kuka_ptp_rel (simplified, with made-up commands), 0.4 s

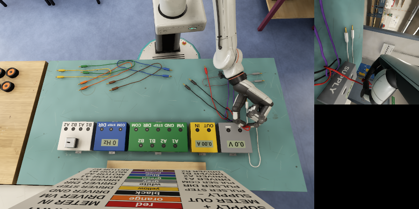R joints -17 30 108 -6 -34 -54, 804 222 109, 87 -23 -43, 26 96 1, 0, tips 25 52 155, 26 76 157, 10 64 88, -14 61 79, -32 60 72. Torso joints 495. Base. Camera 896 -118 774, -32 -2 -95, 7 100 -5

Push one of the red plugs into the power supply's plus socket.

PTP_REL {A1 -0.30, A2 1.00, A3 0.53, A4 3.50, A5 -3.15, A6 -3.20}
